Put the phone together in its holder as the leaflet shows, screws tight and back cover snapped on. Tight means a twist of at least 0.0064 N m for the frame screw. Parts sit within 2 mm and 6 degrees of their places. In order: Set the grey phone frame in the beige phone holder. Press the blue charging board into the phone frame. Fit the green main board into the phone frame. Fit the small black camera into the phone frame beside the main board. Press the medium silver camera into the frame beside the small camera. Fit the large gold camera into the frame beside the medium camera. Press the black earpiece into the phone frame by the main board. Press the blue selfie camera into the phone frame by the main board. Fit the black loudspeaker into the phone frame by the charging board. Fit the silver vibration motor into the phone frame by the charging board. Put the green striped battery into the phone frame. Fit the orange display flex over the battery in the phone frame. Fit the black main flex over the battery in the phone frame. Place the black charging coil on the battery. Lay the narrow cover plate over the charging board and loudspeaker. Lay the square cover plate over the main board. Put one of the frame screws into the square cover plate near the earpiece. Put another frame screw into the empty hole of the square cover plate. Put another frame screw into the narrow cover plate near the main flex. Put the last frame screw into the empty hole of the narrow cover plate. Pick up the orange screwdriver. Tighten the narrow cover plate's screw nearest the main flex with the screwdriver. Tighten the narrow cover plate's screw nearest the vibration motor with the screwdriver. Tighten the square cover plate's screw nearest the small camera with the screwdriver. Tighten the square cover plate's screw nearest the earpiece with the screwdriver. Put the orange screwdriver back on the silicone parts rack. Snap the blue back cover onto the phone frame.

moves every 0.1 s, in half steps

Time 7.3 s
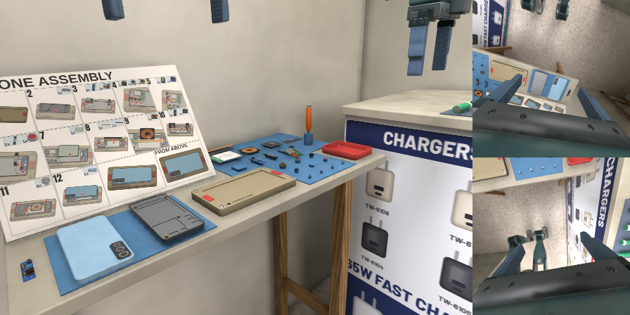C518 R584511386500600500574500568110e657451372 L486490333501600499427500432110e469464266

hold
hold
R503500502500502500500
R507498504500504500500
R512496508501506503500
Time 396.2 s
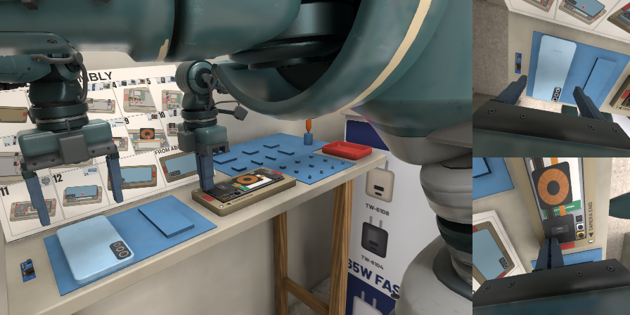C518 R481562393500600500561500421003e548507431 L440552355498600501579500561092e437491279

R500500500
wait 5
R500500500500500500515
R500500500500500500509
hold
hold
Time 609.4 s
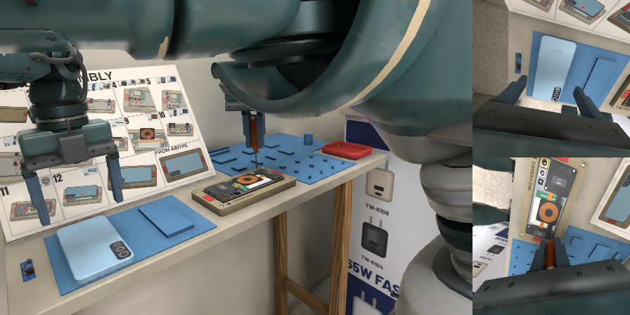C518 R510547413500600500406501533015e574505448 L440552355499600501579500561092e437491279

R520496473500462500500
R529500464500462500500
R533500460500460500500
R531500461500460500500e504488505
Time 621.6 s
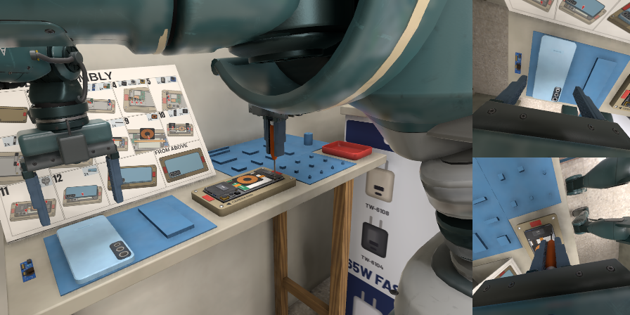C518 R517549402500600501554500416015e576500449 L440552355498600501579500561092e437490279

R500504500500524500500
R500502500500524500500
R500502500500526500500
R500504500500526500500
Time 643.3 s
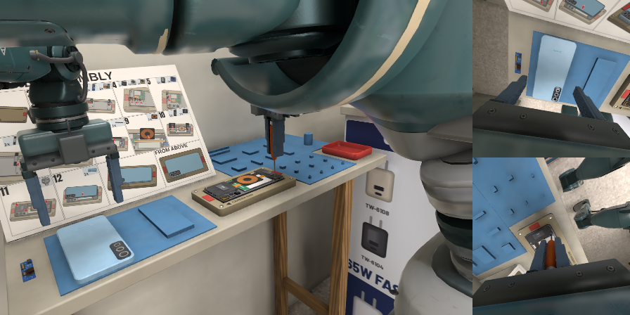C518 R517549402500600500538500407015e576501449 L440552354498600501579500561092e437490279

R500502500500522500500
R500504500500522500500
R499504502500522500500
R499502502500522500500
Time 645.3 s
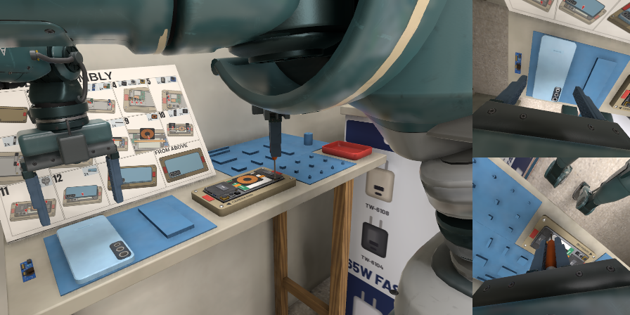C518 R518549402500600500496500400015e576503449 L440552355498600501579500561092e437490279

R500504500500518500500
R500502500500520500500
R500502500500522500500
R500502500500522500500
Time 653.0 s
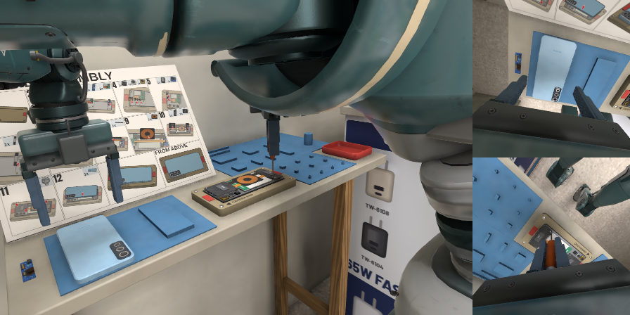C518 R516548402501600501503501400015e575501449 L440552355499600501579500561092e437490279

R500500500500392500500
R500500500500392500500
R501500498500392500500
R501498498500392500500
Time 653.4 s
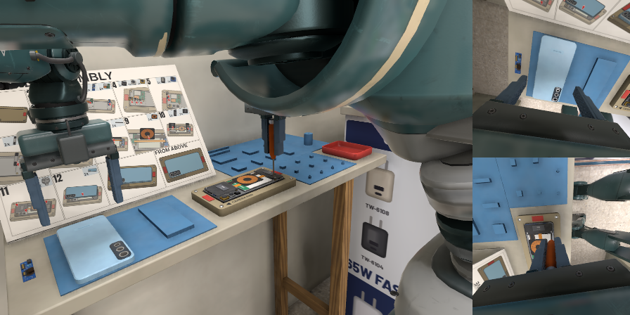C518 R516548401500600500573500432015e575499450 L440552355499600501579500561092e437490279

R498498499500392500500
R498500499500392500500
R500502500500392500500
R502500501500392500500e502486501
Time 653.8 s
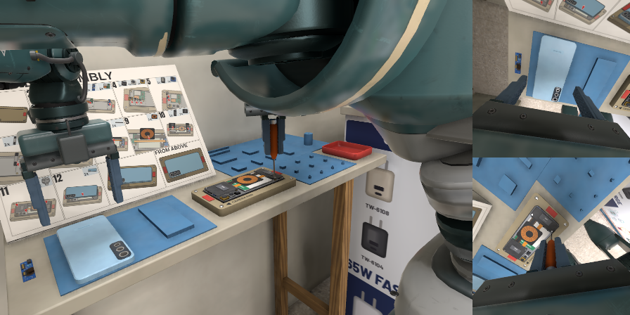C518 R517548400499600500599500514015e575497450 L440552355499600501579500561092e437490279

R502500501500394500500
R500500500500394500500
R499502502500400500500
R499500504500436500500
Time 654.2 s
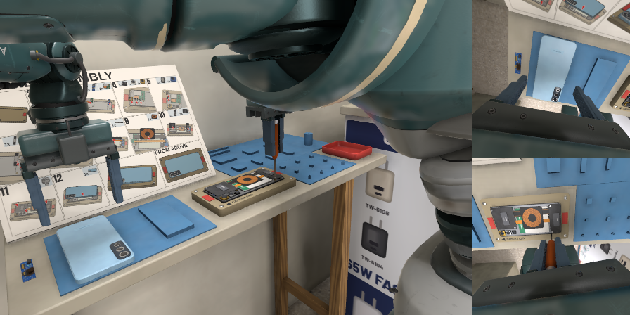C518 R518548400499600500562501579015e575495450 L440552355498600501579500561092e437490279

R499500504500476500500
R500502503
hold
R500502500500500500500
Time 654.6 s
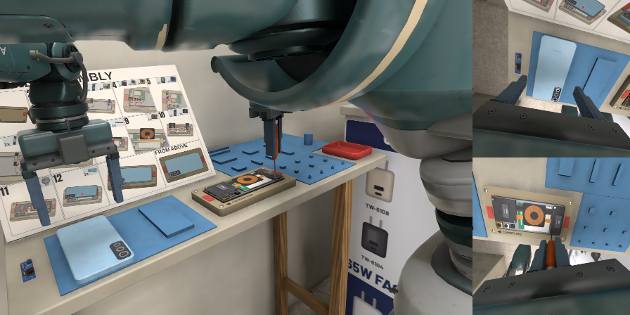C518 R518549401499600500553501585015e576495450 L440552355499600501579500561092e437490279

hold
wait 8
R500502500
hold
hold
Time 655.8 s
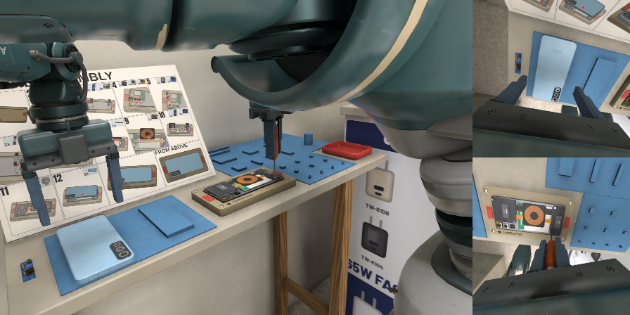C518 R518549401499600500553501585015e576495450 L440552355498600501579500561092e437490279

hold
hold
R500502500
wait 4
R501500498
hold
hold
R500502500
hold
hold
hold
R500500500
R499500502
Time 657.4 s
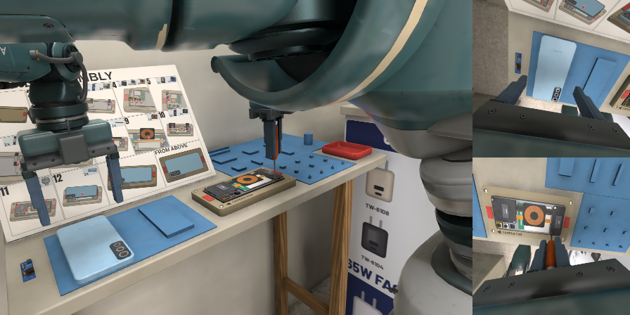C518 R518549401499600500553500585015e576495450 L440552355498600501579500561092e437490279

hold
hold
R498500499
hold
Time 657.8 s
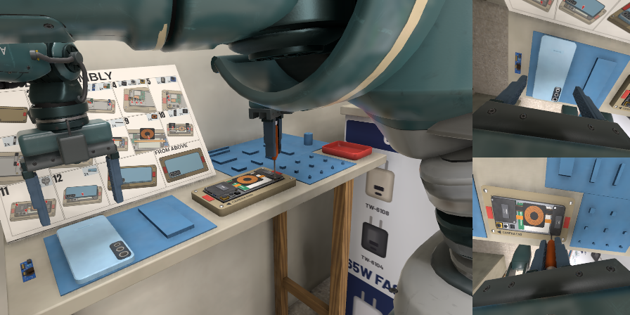C518 R518549401500600499553501585015e576495450 L440552355498600501579500561092e437490279

R500502497
hold
R501500498
hold
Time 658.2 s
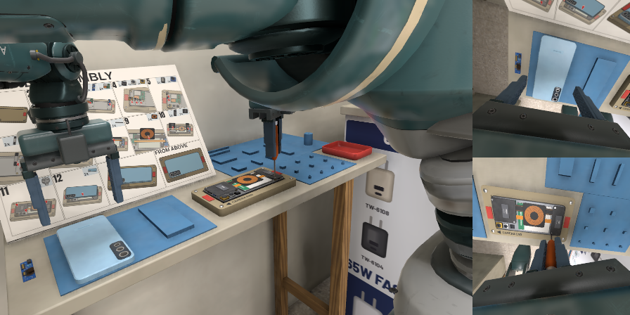C518 R518549401500600500553500585015e576495450 L440552355498600501579501561092e437490279

hold
hold
R502502501
hold
hold
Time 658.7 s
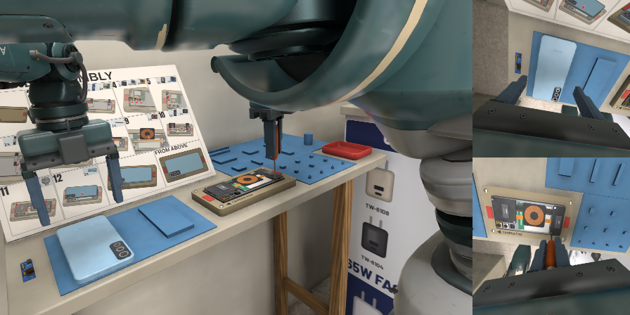C518 R518549401499600500553501585015e576495450 L440552354498600501579500561092e437490279

R499502502
hold
R499500502
hold
hold
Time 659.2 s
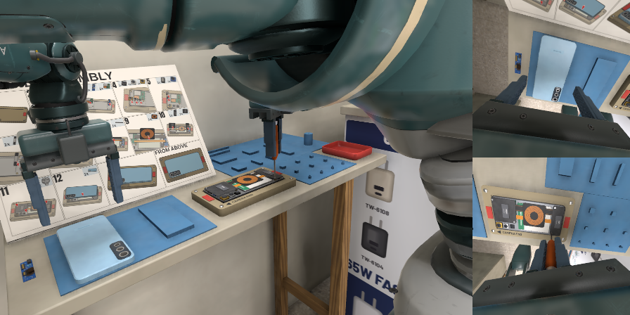C518 R518549401499600500553501585015e576495450 L440552355498600501579500561092e437490279

R500500500
hold
hold
R500502500
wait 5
R500500500
hold
hold
hold
hold
R500502500
R500504500500504500500
R500504500500512500500
R500504500500520500500
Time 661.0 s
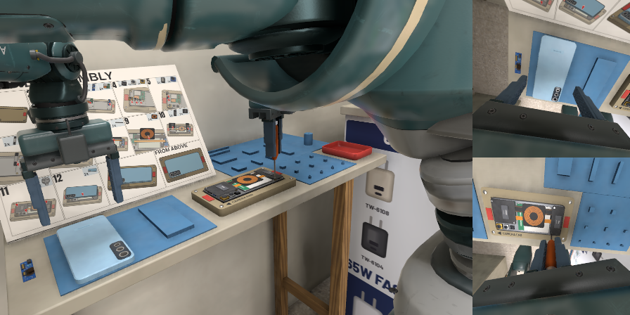C518 R518549401499600500556501583015e576495450 L440552354498600501579500561092e437490279

R500504500500522500500
R500504500500522500500
R500502500500522500500
R500502500500522500500
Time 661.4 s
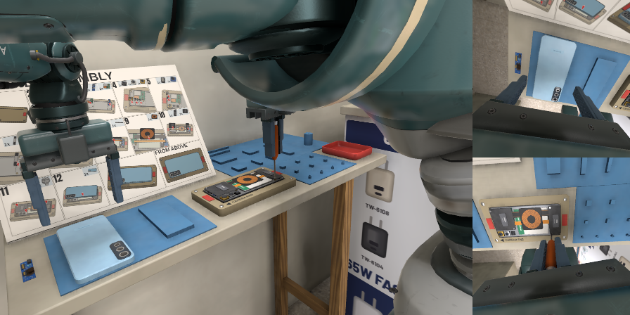C518 R518549401500600500569500573015e576496450 L440552355498600501579500561092e437490279

R500504500500522500500
R500504500500522500500
R500502500500522500500
R500502500500522500500
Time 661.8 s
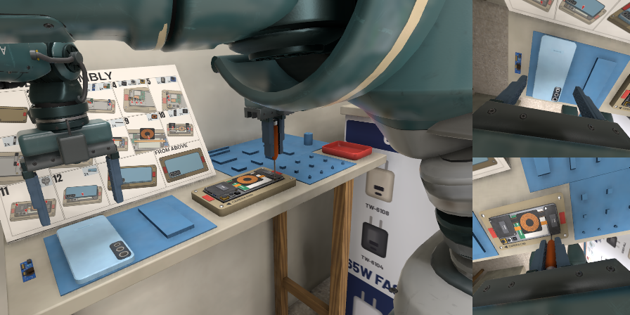C518 R518549401500600500579500561015e576496450 L440552355498600501579500561092e437490279

R500504500500522500500
R500504500500522500500
R498502499500522500500
R498502499500522500500
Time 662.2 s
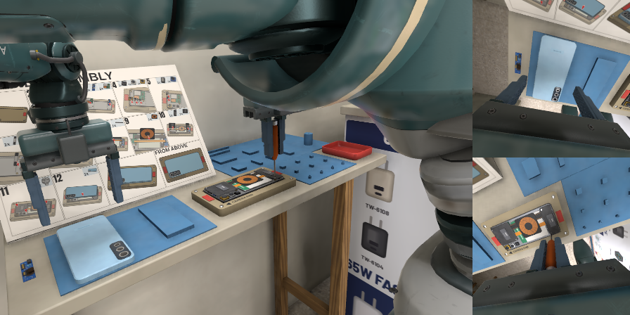C518 R518549401500600501588500547015e576496450 L440552355498600501579501561092e437490279

R500504500499520502500
R500504500499522502500
R500502500499522502500
R500502500500522500500
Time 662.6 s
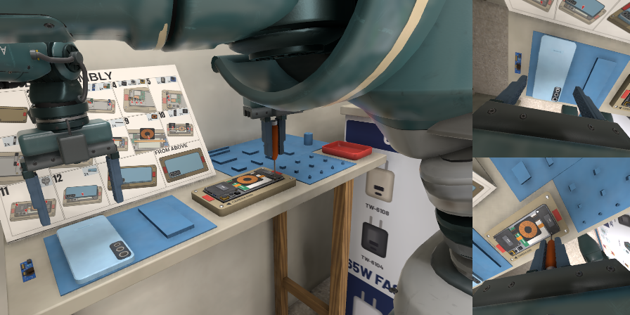C518 R518549401500600500594500533015e576497450 L440552355498600501579501561092e437490279

R500504500500522500500
R498504499500522500500
R498502499500522500500
R500502500499522502500
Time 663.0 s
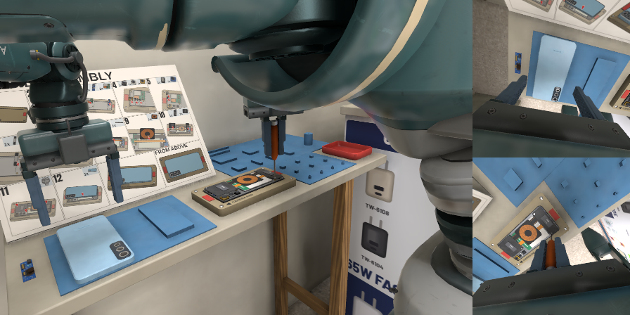C518 R517549401500600501598500517015e576497450 L440552355498600501579501561092e437490279

R500502500499522502500
R500504500499522502500
R498502499500522500500
R498502499500522500500
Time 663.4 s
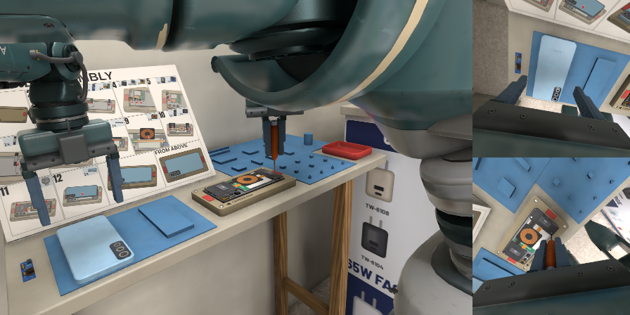C518 R517549401500600501600500501015e576498450 L440552355498600501579501561092e437490279

R498502499500520500500
R500502500499520502500
R500502500499522502500
R500502500499522502500
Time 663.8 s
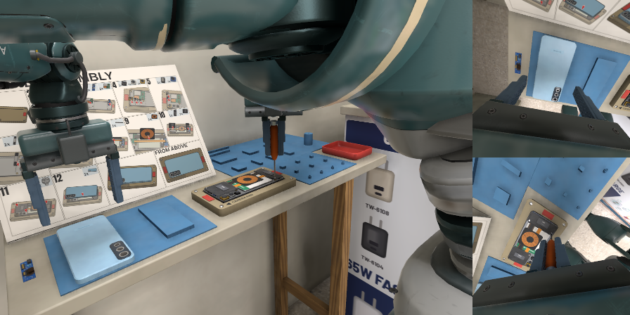C518 R517549401500600501599500486015e576498450 L440552355498600501579501561092e437490279

R498502499500522500500
R498502499500522500500
R498502499500522500500
R500504500499522502500
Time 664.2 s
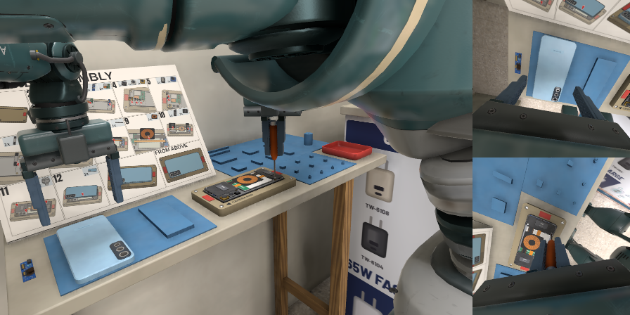C518 R517549401500600501595500470015e576499450 L440552355498600501579501561092e437490279

R500502500499522502500
R500502500499520502500
R498502499500520500500
R498504499500522500500
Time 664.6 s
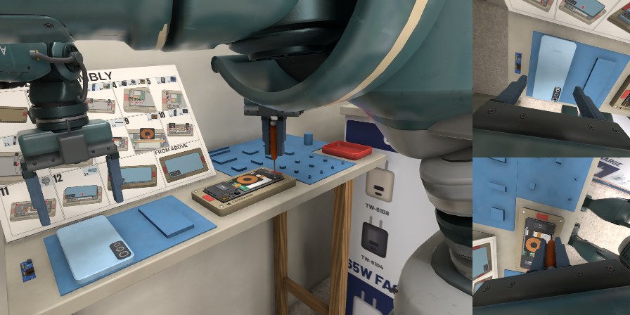C518 R517549401500600501590500456015e576499450 L440552355498600501579501561092e437490279

R498504499500522500500
R500502500499522502500
R500502500499522502500
R500502500499522502500
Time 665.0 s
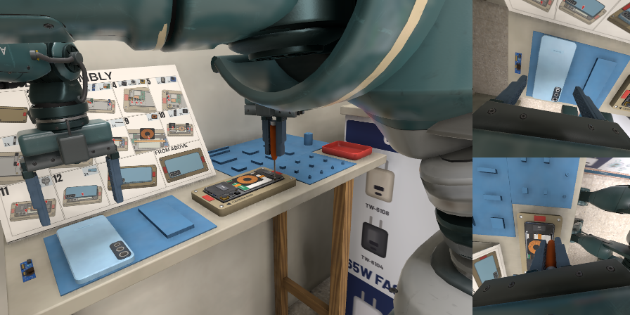C518 R517549402500600500582500443015e576500450 L440552355498600501579500561092e437490279

R498502499500522500500
R498502499500522500500
R498502499500520500500
R500502500500520503500
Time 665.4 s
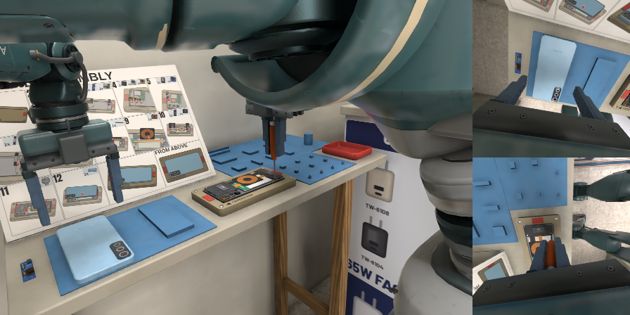C518 R517549402501600501572500431015e576500449 L440552355498600501579501561092e437490279

R500502500500522503500
R498502499500522500500
R498502499500522500500
R498502499500522500500
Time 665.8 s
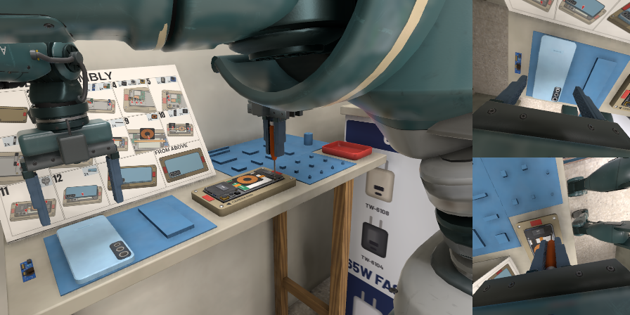C518 R517549402501600501560500420015e576501449 L440552355498600501579501561092e437490279

R500502500499522502500
R500504500499522502500
R500502500499522502500
R500502500500520500500
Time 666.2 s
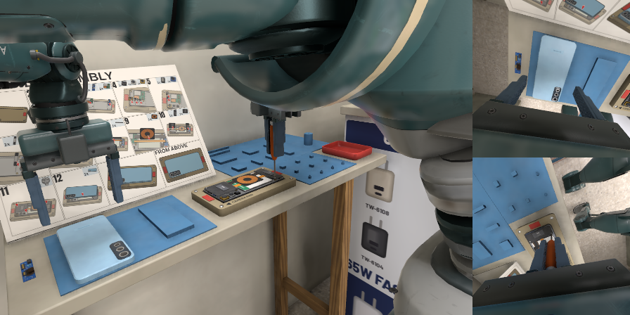C518 R517549402500600500545500411015e576501449 L440552355498600501579501561092e437490279

R500502500500520500500
R498504499500522500500
R498502499500522500500
R498502499500522500500
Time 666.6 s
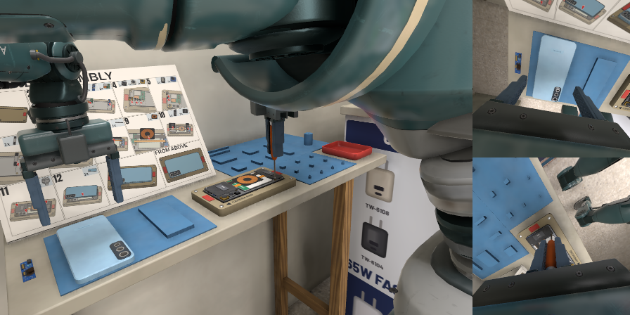C518 R517549402501600501530500405015e576502449 L440552355498600501579501561092e437490279

R500502500499522502500
R499502502499522502500
R497502500500522500500
R499502502500520500500
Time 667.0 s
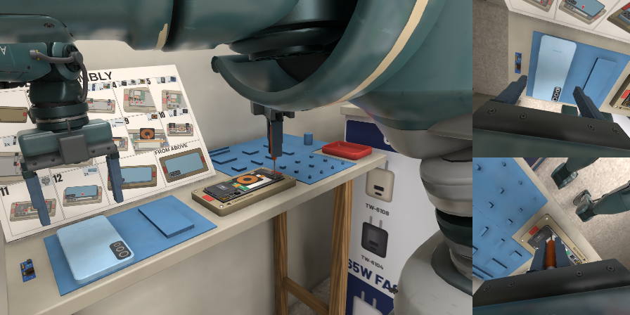C518 R517549402501600500514500401015e576502449 L440552354498600501579501561092e437490279

R498502499502520501500
R500502500500518503500
hold
hold
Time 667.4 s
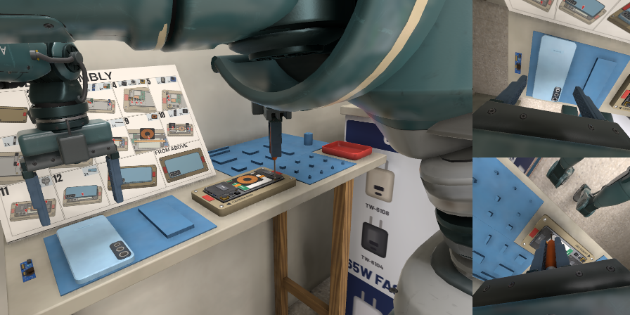C518 R517549402500600500503500400015e576503449 L440552355498600501579500561092e437490279

hold
hold
hold
hold
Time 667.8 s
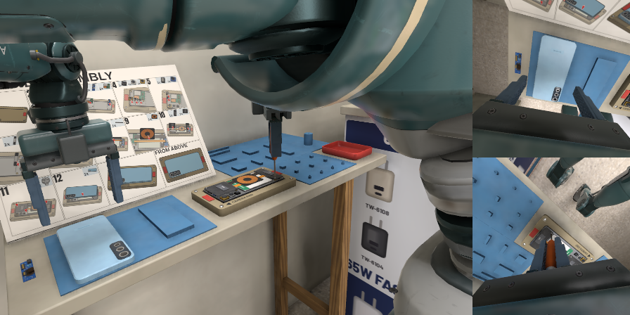C518 R517549402500600500503500400015e576503449 L440552355498600501579501561092e437490279

hold
hold
hold
R500504500
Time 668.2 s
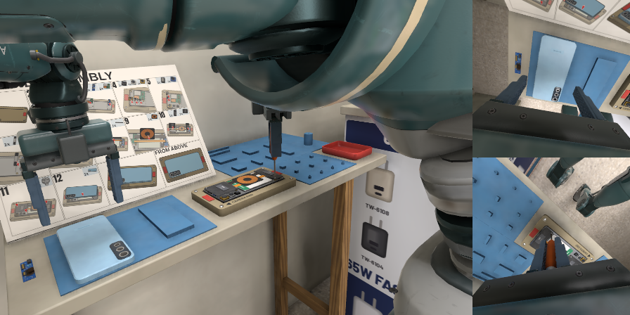C518 R517549402500600500503500400015e576503449 L440552355498600501579500561092e437490279

R500502500500504500500
R500502500500512500500
R500502500500518500500
R500504500500522500500
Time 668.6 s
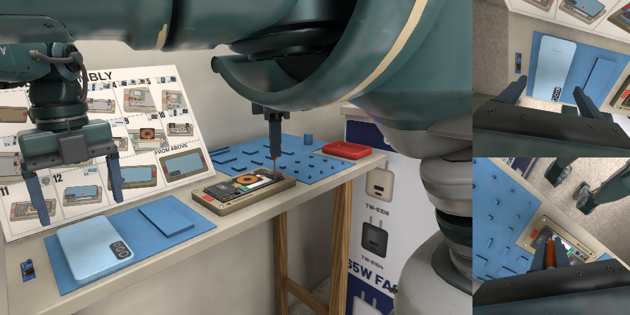C518 R518549402500600500497500400015e576503449 L440552355498600501579500561092e437490279

R500502500500522500500
R500502500500522500500
R500502500500520500500
R500504500500520500500
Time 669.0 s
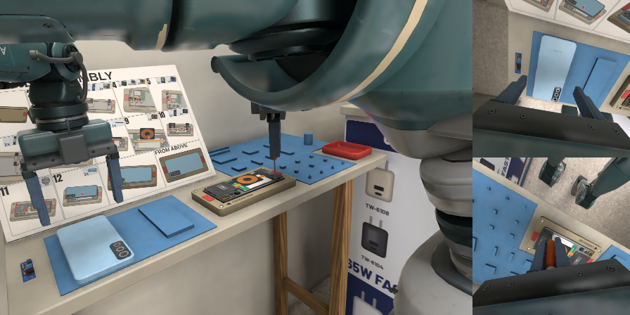C518 R518549403500600500479500402015e576504449 L440552355498600501579500561092e437490279

R500504500500522500500
R500502500500522500500
R500502500500522500500
R500502500500522500500
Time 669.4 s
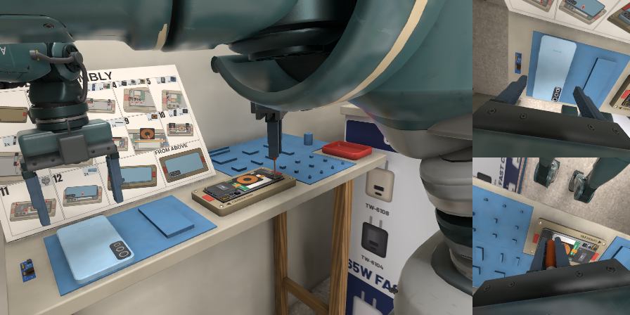C518 R518549403500600500464500407015e576504449 L440552355498600501579500561092e437490279

R500502500500522500500
R500502500500520500500
R500502500500520500500
R500504500500522500500
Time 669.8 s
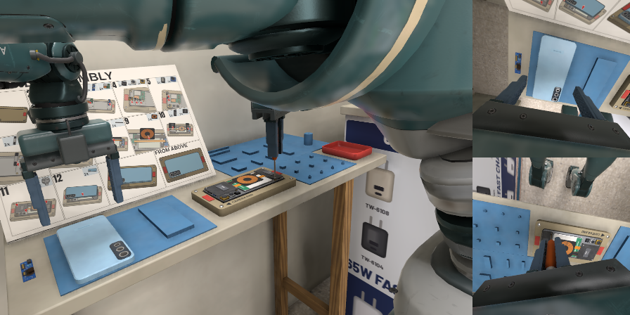C518 R518549403500600500450500413015e576505449 L440552355498600501579500561092e437490279

R500502500501522498500
R500502500501522498500
R500502500500522500500
R500504500500522500500
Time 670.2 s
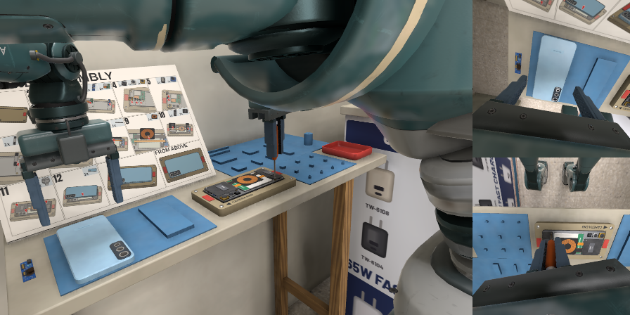C518 R518549403501600500438501421015e576505448 L440552354499600501579500561092e437490279

R500502500500522500500
R500502500500520500500
R500502500500520500500
R500504500500522500500
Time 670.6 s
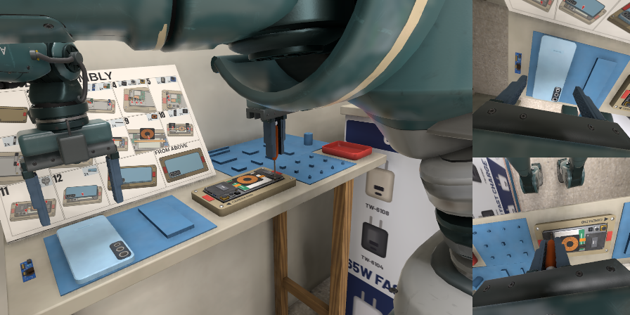C518 R518549403500600500426501433015e576506448 L440552355498600501579500561092e437490279

R500502500500522500500
R500502500500522500500
R500502500500522500500
R500502500500520500500
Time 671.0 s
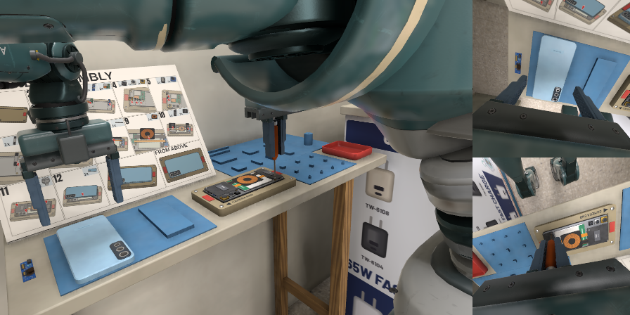C518 R518549403500600500416500446015e576507448 L440552355498600501579500561092e437490279

R502502501500520500500
R502502501500522500500
R502504501500522500500
R500502503498522499500
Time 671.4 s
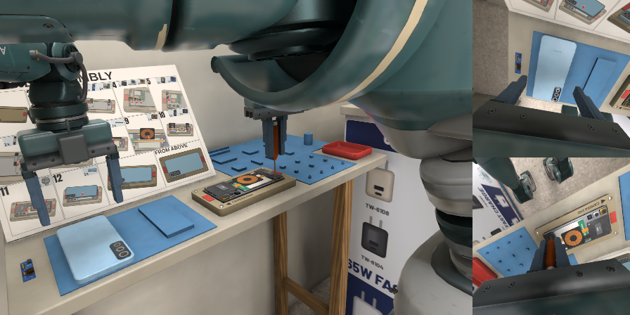C518 R519549402500600500409500458015e576508448 L440552354498600501579500561092e437490279

R500502503498522499500
R500502500501522498500
R500504500503522500500
R502502501500520500500
